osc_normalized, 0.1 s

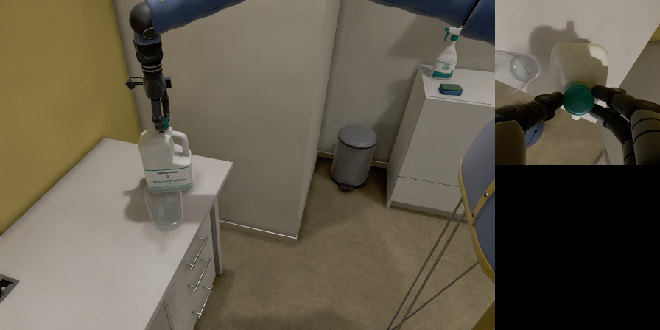R 1030 -271 275, 0 0 -100, 39 -92 0, 37, tips 0 -30 176, 15 29 178, -15 28 177. Camera 462 630 923, 22 -74 -63, -96 -29 0

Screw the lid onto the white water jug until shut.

[0.001, 0.000, -0.008, 0.000, 0.000, 0.000, 0.72, 0.000, 0.018, -0.012, 0.000, -0.007, -0.007, 0.000, -0.013, -0.007]
